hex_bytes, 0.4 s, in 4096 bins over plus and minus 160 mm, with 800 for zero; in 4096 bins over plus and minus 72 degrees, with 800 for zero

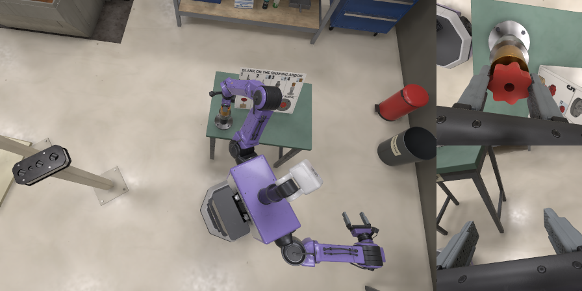R 837 1334 7, 0 46 89, 100 0 0, 94. L 89 1207 636, 0 100 0, 19 0 98, 53. Base. Camera 1448, 3 95 30, 100 -3 0

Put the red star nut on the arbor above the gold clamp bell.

8008008008008008000007FD7FE7F880A8094624F6800800800
